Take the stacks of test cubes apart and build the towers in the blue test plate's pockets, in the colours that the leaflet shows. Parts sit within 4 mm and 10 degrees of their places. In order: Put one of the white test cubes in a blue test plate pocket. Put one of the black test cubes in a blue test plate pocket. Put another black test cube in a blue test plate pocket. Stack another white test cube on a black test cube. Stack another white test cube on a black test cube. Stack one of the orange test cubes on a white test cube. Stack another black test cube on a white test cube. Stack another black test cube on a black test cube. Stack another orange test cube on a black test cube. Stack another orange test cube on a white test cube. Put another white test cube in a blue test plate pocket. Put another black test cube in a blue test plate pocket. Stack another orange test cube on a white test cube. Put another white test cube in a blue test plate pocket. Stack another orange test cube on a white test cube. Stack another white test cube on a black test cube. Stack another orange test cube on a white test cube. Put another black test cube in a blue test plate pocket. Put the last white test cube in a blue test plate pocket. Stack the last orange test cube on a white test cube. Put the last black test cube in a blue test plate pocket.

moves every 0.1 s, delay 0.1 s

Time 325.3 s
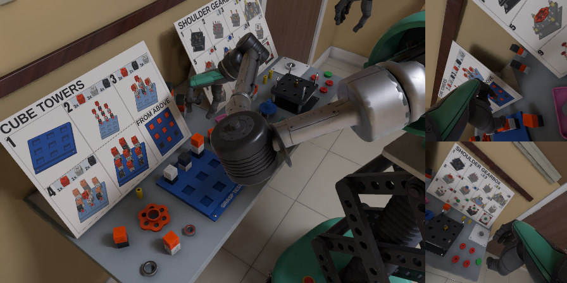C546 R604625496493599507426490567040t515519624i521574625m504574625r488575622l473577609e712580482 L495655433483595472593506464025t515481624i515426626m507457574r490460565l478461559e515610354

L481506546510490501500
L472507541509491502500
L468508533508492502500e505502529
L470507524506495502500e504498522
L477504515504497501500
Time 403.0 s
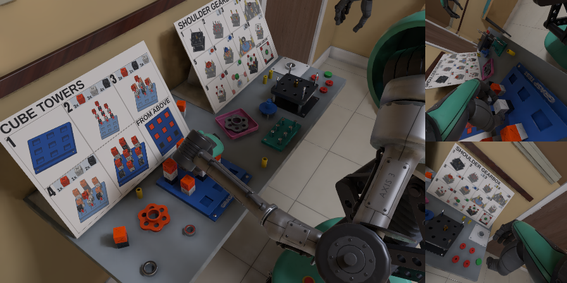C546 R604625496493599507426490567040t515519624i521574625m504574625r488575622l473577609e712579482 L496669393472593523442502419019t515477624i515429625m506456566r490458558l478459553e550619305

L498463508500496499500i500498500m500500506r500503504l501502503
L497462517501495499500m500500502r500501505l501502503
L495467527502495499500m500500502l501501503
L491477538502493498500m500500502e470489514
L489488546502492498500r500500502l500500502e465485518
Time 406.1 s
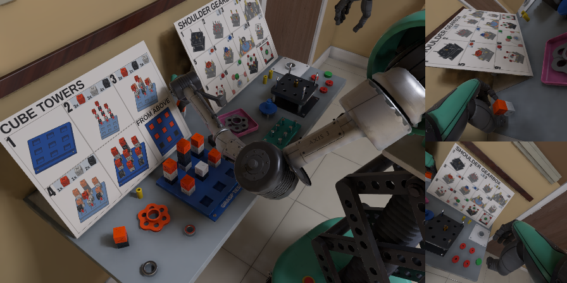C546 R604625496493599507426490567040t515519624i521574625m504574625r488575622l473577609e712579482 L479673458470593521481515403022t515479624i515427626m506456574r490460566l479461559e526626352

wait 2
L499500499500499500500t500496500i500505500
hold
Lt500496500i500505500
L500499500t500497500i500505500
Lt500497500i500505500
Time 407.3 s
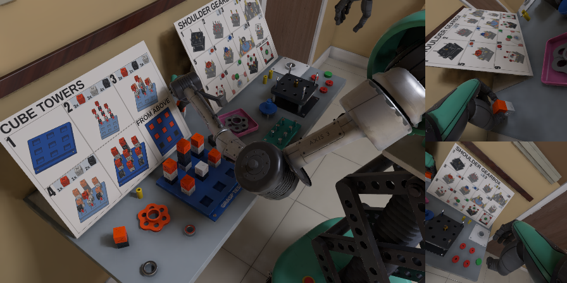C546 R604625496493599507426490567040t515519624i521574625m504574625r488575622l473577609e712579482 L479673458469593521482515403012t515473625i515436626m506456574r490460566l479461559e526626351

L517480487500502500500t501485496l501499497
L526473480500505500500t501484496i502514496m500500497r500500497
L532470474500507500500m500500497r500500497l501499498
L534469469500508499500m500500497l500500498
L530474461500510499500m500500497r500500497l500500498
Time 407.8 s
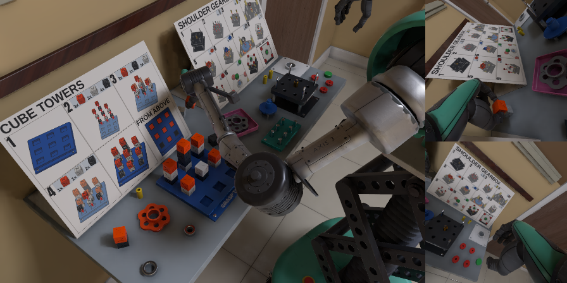C546 R604625496493599507426490567040t515519624i521574625m504574625r488575622l473577609e712579482 L491661449470593523475516404010t515472624i515437626m506456570r490460562l479460555e524618334

L524480454499511499500e502463452
L516489450499512499500m500500497r500499497l500499498e515481457
L509496448499512499500e527500463
L501502444499512499500m500500497r500499498l500499498e534511468
L497504442499511499500e535512473
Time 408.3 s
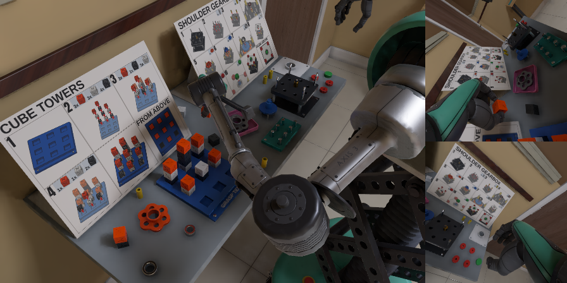C546 R604625496493599507426490567040t515519624i521574625m504574625r488575622l473577609e712579482 L500654427475593528459516410010t515472624i515437626m506456566r490459558l479460553e530610316

L495507442499510499500m500499498r499499498l500499499
L494509443499509500500
L493512450499508500500
L493515460499506499500
L494515477
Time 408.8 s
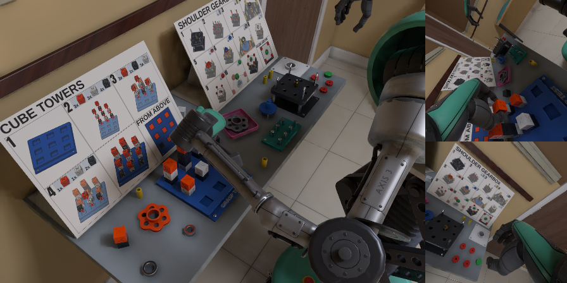C546 R604625496493599507426490567040t515519624i521574625m504574625r488575622l473577609e712579482 L498657399480593532444516419011t515472624i515437626m507455563r490458556l478458551e547616305

L495512490
L497507498
L499504500
hold
L499500500
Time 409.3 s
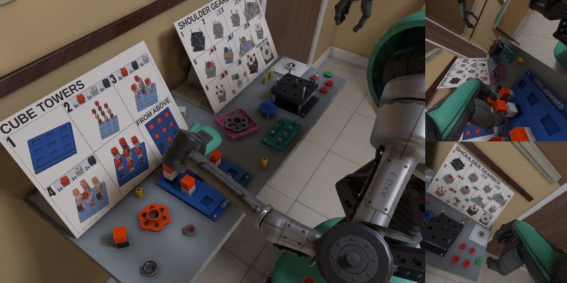C546 R604625496493599507426490567040t515519624i521574625m504574625r488575622l473577609e712579482 L496663393481593532442516420011t515472624i515437626m507455563r490458556l478458551e549617304

hold
hold
L501502501499501502500
L501504501498501503500
L501505501498501503500
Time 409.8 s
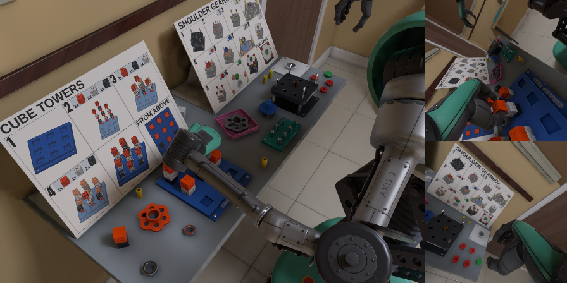C546 R604625496493599507426490567040t515519624i521574625m504574625r488575622l473577609e712579482 L496663393479593530441513420011t515472624i515437626m507455563r490458556l478458551e548617304

L501505500
L500504500
hold
L500501500
L500500500
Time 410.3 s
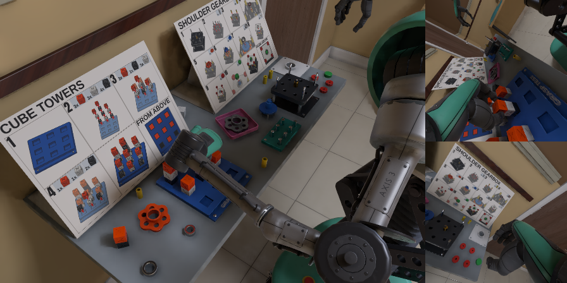C546 R604625496493599507426490567040t515519624i521574625m504574625r488575622l473577609e712579482 L496665393478593530441512420011t515472624i515437626m507455563r490458556l478458551e548617305

hold
hold
Lt500492498i501507498r500499500
Lt499500500i500501500r500500499
Lt500501500i500499500r500501500
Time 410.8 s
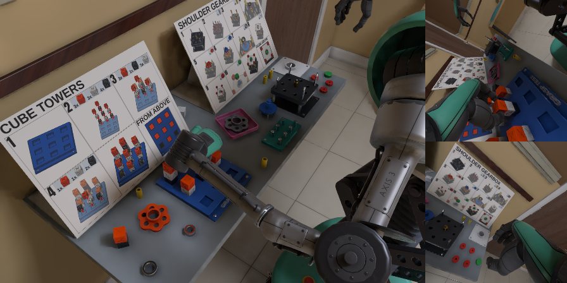C546 R604625496493599507426490567040t515519624i521574625m504574625r488575622l473577609e712579482 L496665393478593530441512420011t515472624i515437626m507455563r490458556l478458551e549617305

Lt500502500i500499500r500501500
L500499500t501502500i500498500
L500497500t501502500i500497500r500499500
L500492500t500507500i500491500m500502503r500501502l501502502e498495497
L501484501500499500500i500491500m500500504r500501506l501503503
L501472504499493499500t500505500m500500506r500501505l500502505
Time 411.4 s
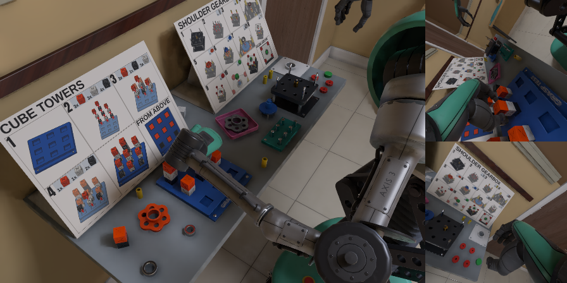C546 R604625496493599507426490567040t515519624i521574625m504574625r488575622l473577609e712580482 L496663393478593530441512420020t515478625i515430626m507456565r490459557l479459552e548616304

L502462507499487498500t500501500m500500506
L503462513499483497500m500500506r500500502l500500502
L505467520499482497500m500501504r500500502l501500502
L506475525499481497500m500500503r500500502
L507483528500481497500r500500502
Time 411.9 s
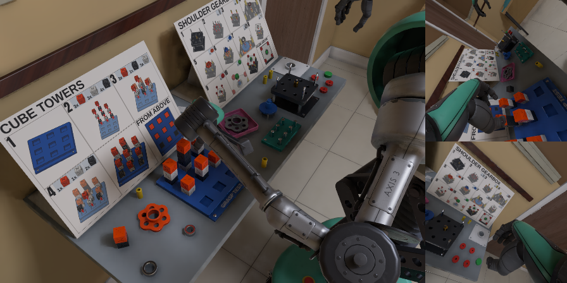C546 R604625496493599507426490567040t515519624i521574625m504574625r488575622l473577609e712580482 L497646399476595522463512408025t515481625i515425626m507456573r490460563l479461557e546613303

L507490529501481497500r500500502l500500502e487490503
L507494529501480497500r500500502
L507499529501480497500
L507503529501481498500
L506508528501481498500
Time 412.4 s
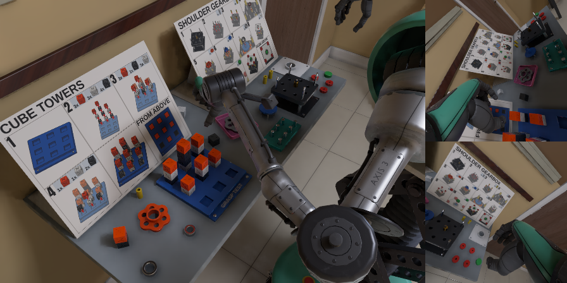C546 R604625496493599507426490567040t515519624i521574625m504574625r488575622l473577609e712579482 L501643414475596513498513401025t515481625i515425626m507456574r490460566l478461559e537608307

L506513526501480497500
L505519522502480497500
L504525518502480498500
L502532512502480498500
L501536508502481498500
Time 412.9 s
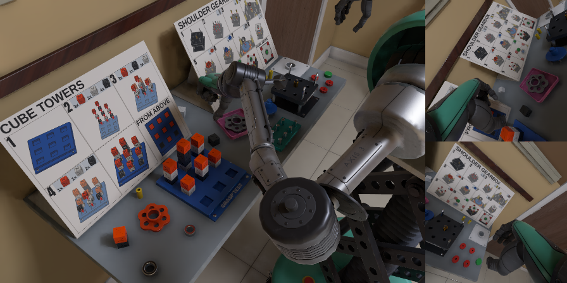C546 R604625496493599507426490567040t515519624i521574625m504574625r488575622l473577609e712579482 L503650425477597506529513405025t515481625i515425626m507456574r490460566l478461559e530607314

L501539504502483498500
L501539502501485498500
L501530500501490499500
L501518500
L501508500
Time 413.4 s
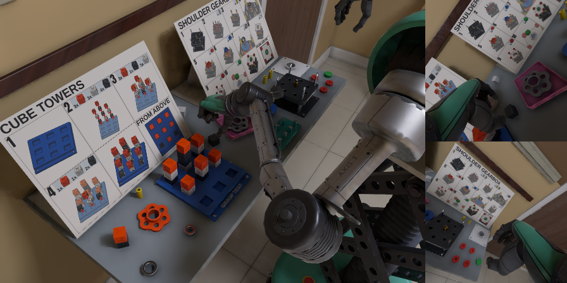C546 R604625496493599507426490567040t515519624i521574625m504574625r488575622l473577609e712579482 L504669427479598502555514418025t515481625i515425626m507456574r490460566l478461559e537624321

L500503500
hold
hold
hold
L500509499500498500500t500495500i500507500
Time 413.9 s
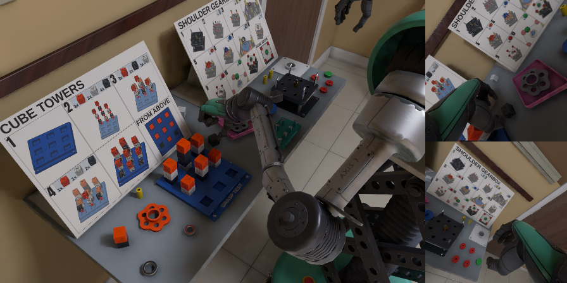C546 R604625496493599507426490567040t515519624i521574625m504574625r488575622l473577609e712579482 L504671427479598502555514418025t515481625i515425626m507456574r490460566l478461559e537624321

L500517499500496500500
L500519500t500495500i500507500
L500513500500498500500t500495500i500507500
L500508500t500496500i500507500
L500504500t500495500i500508500
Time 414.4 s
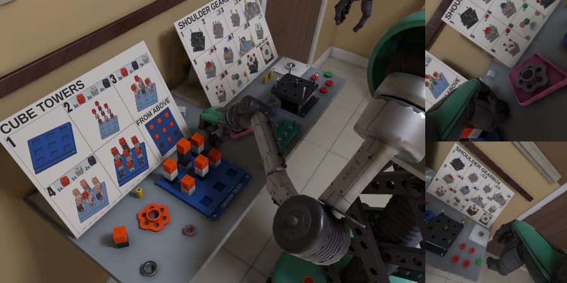C546 R604625496493599507426490567040t515519624i521574625m504574625r488575622l473577609e712579482 L504678427479598501559514420014t515474625i515435626m507456574r490460566l478461559e540628322

L500502500t500499500i500504499
L500500499t501494498i501508497m500500499r500500499
L500495499t501488497i502513496m500500497r500500497l501500498
L500486500500501500500t502484496i503515495
L500471500501506500500m500500497r500500497l501499497e486481492
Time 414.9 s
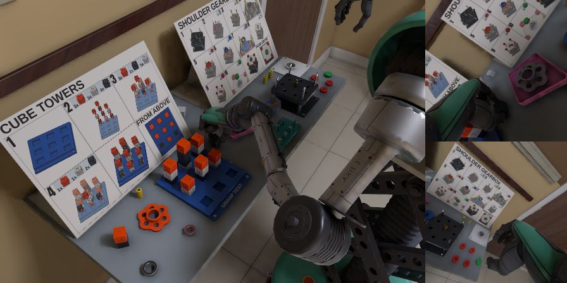C546 R604625496493599507426490567040t515519624i521574625m504574625r488575622l473577609e712579482 L504677427479598501559514420011t515474624i515438626m507456573r490460564l479461558e540628322

L500459500502510500500t501483495m500500497r500500497e479469487
L499454499503515499500m500500497l501500498e477459483
L500455497503518498500t501484496m500500497r500500497l500500498
L502458495503519498500
L504463492504519498500t502485496i501515495m500500497r500499497l500500498
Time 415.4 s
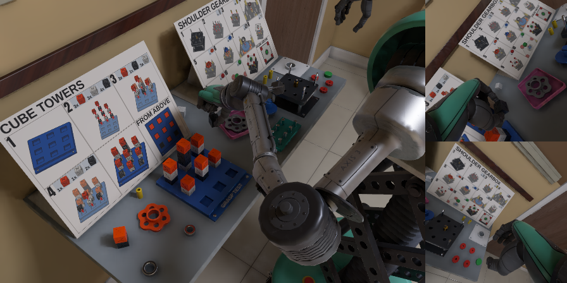C546 R604625496493599507426490567040t515519624i521574625m504574625r488575622l473577609e712579482 L504654426482598511536517409010t515473624i516438626m507456568r490460560l479460554e530607313

L505469486504519498500
L506474479503519498500m500500497r500499498l500499498
L507483473502518498500
L508490470502518497500m500500497r500499498
L509498469502519497500
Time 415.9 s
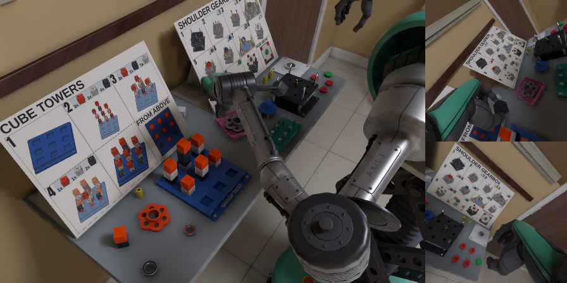C546 R604625496493599507426490567040t515519624i521574625m504574625r488575622l473577609e712579482 L507643417489597521509522403011t515473624i515438626m507456565r490459557l478459552e537603304

L508503468503519497500m500499498l500499499
L508510469502519496500r499499499
L508515471502519496500
L507522474502519496500
L506529478501519496500
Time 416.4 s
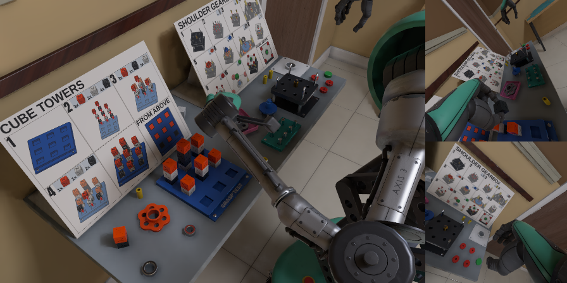C546 R604625496493599507426490567040t515519624i521574625m504574625r488575622l473577609e712579482 L513648401504596528474528407011t515473624i515438626m507455562r490457556l478458551e551610299

L504537484501519496500
L502542489501519496500
L500542494500516497500
L500539498500513498500
L500528499500508499500e487502510
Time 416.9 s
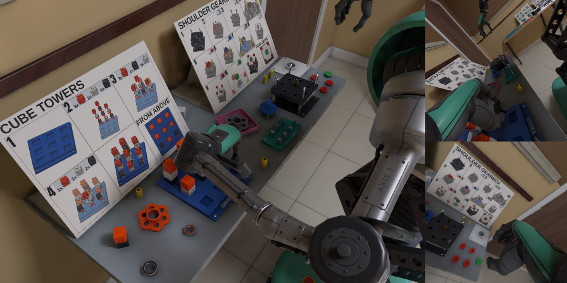C546 R604625496493599507426490567040t515519624i521574625m504574625r488575622l473577609e712579482 L514668396517595526450532420011t515473624i515438626m507455562r490457556l478458551e544614305

L500516499
L500507499
hold
L500501500
hold
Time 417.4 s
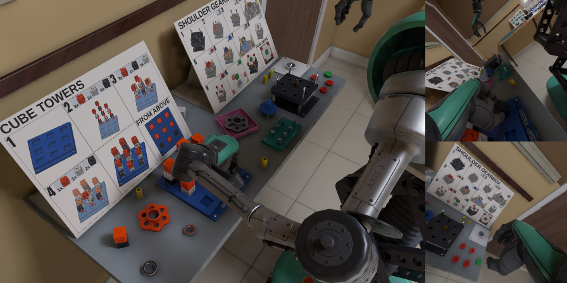C546 R604625496493599507426490567040t515519624i521574625m504574625r488575622l473577609e712579482 L514672395518595526448532421011t515473624i515438626m507455562r490457556l478458551e543614306

hold
hold
L501501502498500501500
L501502504497499502500
L501503503497499502500
L500503501
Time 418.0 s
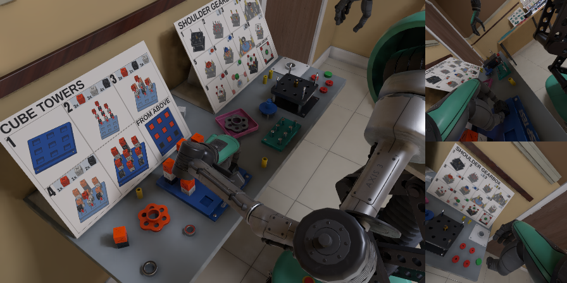C546 R604625496493599507426490567040t515519624i521574625m504574625r488575622l473577609e712579482 L514673396517596523448529420011t515473624i515438626m507455562r490457556l478458551e542613306

L497502500
L496502499500500501500
L499502500499500506500
L503503500498500511500
L506504501498500515500
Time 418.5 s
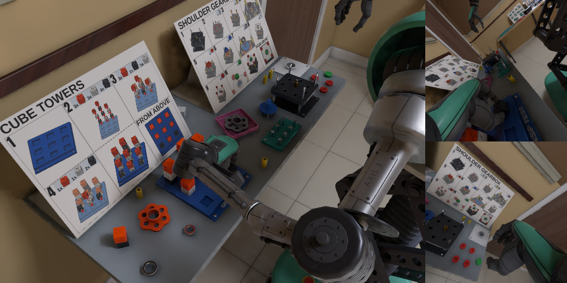C546 R604625496493599507426490567040t515519624i521574625m504574625r488575622l473577609e712579482 L514675396511597522446524419011t515473624i515438626m507455562r490457556l478458551e543613305

L506504501498500515500
L505502501499500511500
L502501500500500506500
L501501500
hold
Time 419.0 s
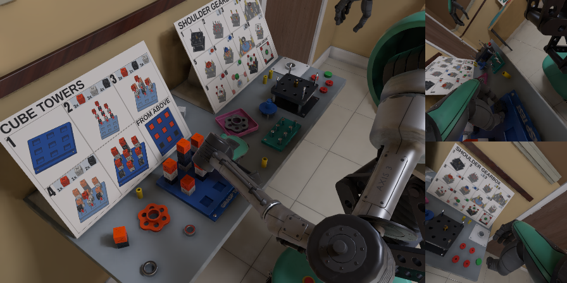C546 R604625496493599507426490567040t515519624i521574625m504574625r488575622l473577609e712579482 L515676396493598520443512419011t515473624i515438626m507455562r490457556l478458551e546612302

hold
hold
Lt500492498i501508498
L500499500t501500500i500501500
Lt500501500i500499500
Lt500502500i500498500
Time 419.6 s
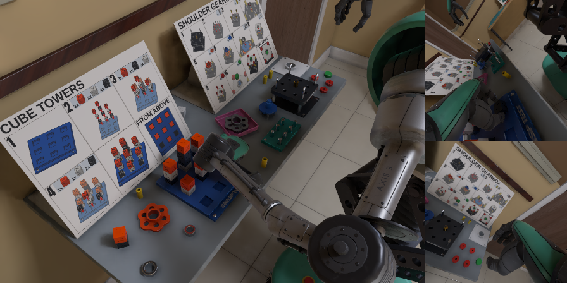C546 R604625496493599507426490567040t515519624i521574625m504574625r488575622l473577609e712580482 L515676397493598520443512419013t515474625i515437626m507455562r490457556l478458551e546612302

L500499500t500502500i500498500
L500497500t500502500i500497500
L500491500t500507500i500491500m500501504r500500503l500501501
L500485501500499500500i500490500r500501504l501502505e498492497
L499474506499494500500t500504500m500502508r500502507l500501504e498491496
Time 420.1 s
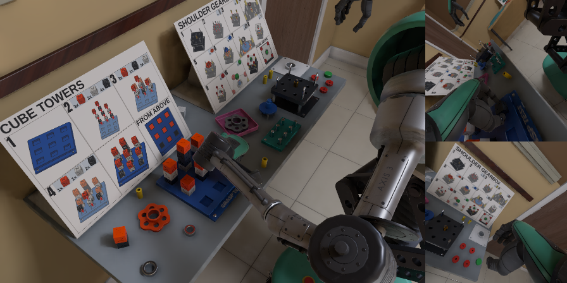C546 R604625496493599507426490567040t515519624i521574625m504574625r488575622l473577609e712579482 L515674397493598520443512419021t515479625i515431626m507455564r490458557l478459552e546610302

L497466513499488500500m499501507l500501503e498492497
L494467521499483499500m499500506r500499503l500500502
L493473526499481499500m500500504r500500502
L491481529499480499500r500500502l501500502
L491486529499480500500i500501499r500501503
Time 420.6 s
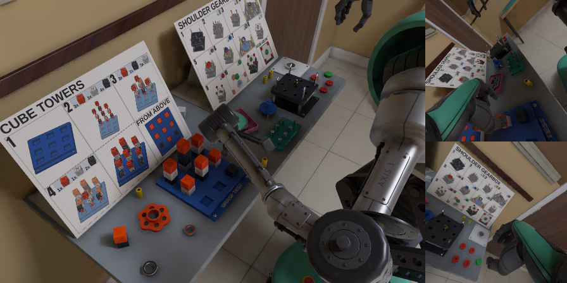C546 R604625496493599507426490567040t515519624i521574625m504574625r488575622l473577609e712579482 L513660404490598515462510408025t515481625i515425626m506457573r490459563l478460556e543607302

L492489529499480500500r500500502l501500502
L493491528500481499500r500501501
L492493527500481499500
L492494526499480499500l500501501
L493495526499480499500
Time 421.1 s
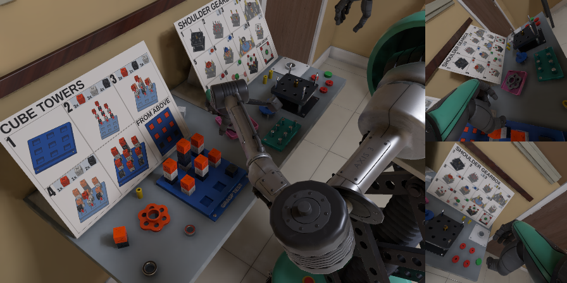C546 R604625496493599507426490567040t515519624i521574625m504574625r488575622l473577609e712579482 L508655420487599508500508400025t515481625i515426625m507457574r490460566l479460559e528600312

L493495525500481500500
L491496520500483500500e480485523
L491497515500485500500e494515515
L493499514501487499500
L493501516500486499500
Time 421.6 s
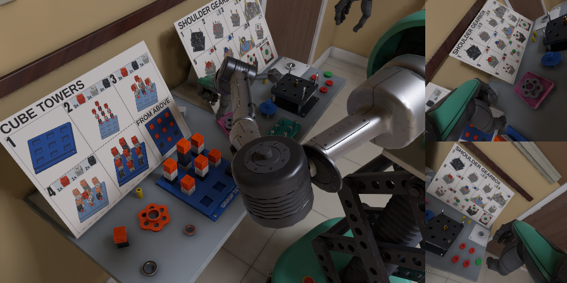C546 R604625496493599507426490567040t515519624i521574625m504574625r488575622l473577609e712579482 L504653430487599503530506405025t515481625i515426625m507457574r490460566l478461560e521600322

L490501520500483499500
L488502523500481499500
L487504524500480499500
L486506523499480499500
L484509521500480499500
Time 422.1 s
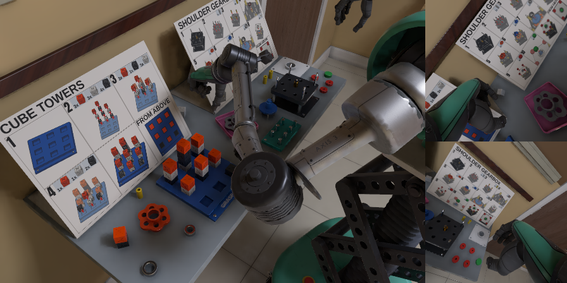C546 R604625496493599507426490567040t515519624i521574625m504574625r488575622l473577609e712579482 L499654441490599499558505419025t515481625i515426625m507457574r490460566l478461560e523620339

L483511520500480500500
L482514519500481500500
L479517518500481499500
L477521517500480499500
L476524518501481500500
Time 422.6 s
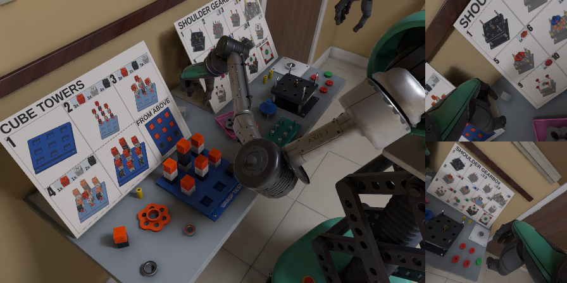C546 R604625496493599507426490567040t515519624i521574625m504574625r488575622l473577609e712579482 L489661452493600495582503444025t515481625i515426625m507457574r490460566l478461560e527628359

L475525518501483500500
L479520514500488500500
L486513508500494500500
L492507503
L496504500
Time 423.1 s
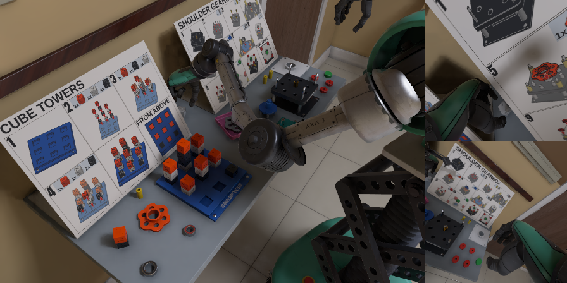C546 R604625496493599507426490567040t515519624i521574625m504574625r488575622l473577609e712579482 L480670459496600494593502462025t515481625i515426625m507457574r490460566l478461560e529629370

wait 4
L500500500
hold
hold
hold
L499508500500499501500t500496500i500502500
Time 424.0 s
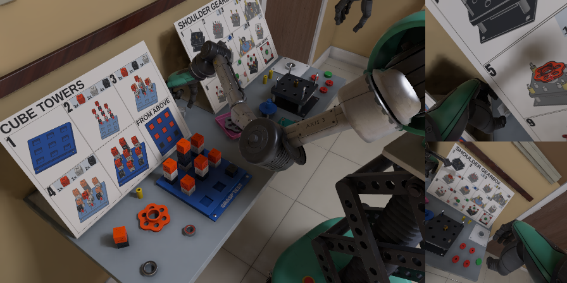C546 R604625496493599507426490567040t515519624i521574625m504574625r488575622l473577609e712579482 L479672460495600494593502462025t515481625i515426625m507457574r490460566l478461560e529629371

L499516499501498501500t500495500i500504500
L499518499t500495500
L500513500500499500500t500495500i500504500
L500508500t500495500i500504500
L500504500t500495500
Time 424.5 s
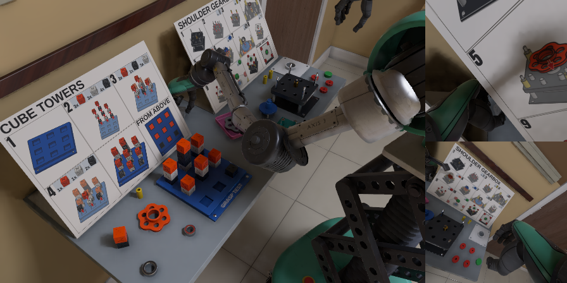C546 R604625496493599507426490567040t515519624i521574625m504574625r488575622l473577609e712579482 L479678459495600494593503464018t515476625i515430625m507457574r490460566l478461560e531630371

Lt500495500i500504500
Lt500495500i500504500
Lt499500500i500501500
L501499500t500495498i500504499
L503494498t500490497i501509498m500500497r500500497l501499498
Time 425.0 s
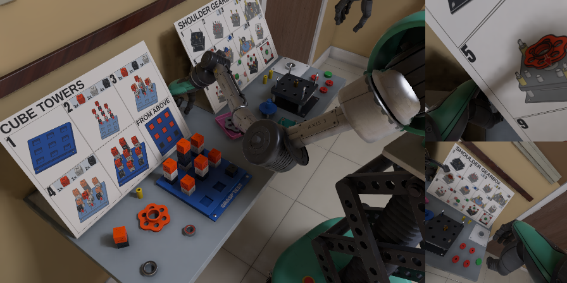C546 R604625496493599507426490567040t515519624i521574625m504574625r488575622l473577609e712579482 L479679459495600494593503465011t515471625i515433625m507457574r490460566l478461560e531630371

L506487495t502485495i502513496
L513474490501502501500t502487496m500500497r500500497l501499497e494497482
L520464486502503501500t502487496i502513496m500500497r500500497l501500497e492496475
L525457481502505501500m500500497r500500497
L528455479502506501500m500500497r500500497l500500498
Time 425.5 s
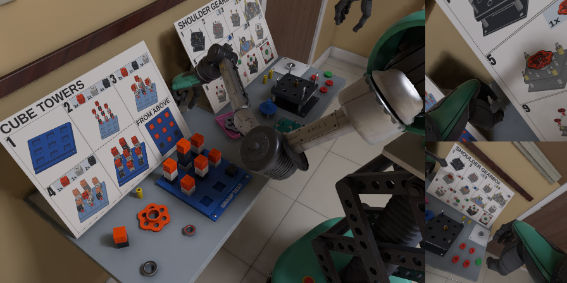C546 R604625496493599507426490567040t515519624i521574625m504574625r488575622l473577609e712579482 L484669456493600496593505463009t515469624i516434625m507457570r490460562l479460556e529630365

L529455476503508501500m500500497r500499497l500500498
L528459472503508501500
L526469464503509502500m500500497r500499497l500499498
L523481458503509502500
L517494458503508501500e499473441
